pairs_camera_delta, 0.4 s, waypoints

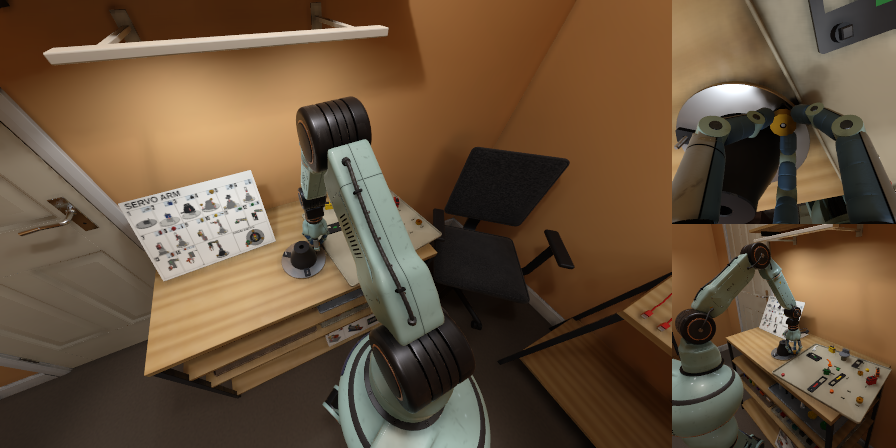R -77 79 894, 0 66 75, 89 35 -30, 20, tips 0 -20 146, 18 6 146, -11 12 146. Base. Head -48 48. Camera 1553, 0 -67 -74

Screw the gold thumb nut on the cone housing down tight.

position x=+0 y=-1 z=-1 rotation rx=-0.1 ry=+0.2 rz=+0.2 grip=+8 thumb thumb_x=+0 thumb_y=-2 thumb_z=+0 index index_x=+4 index_y=+3 index_z=+0 middle middle_x=-5 middle_y=+2 middle_z=+0
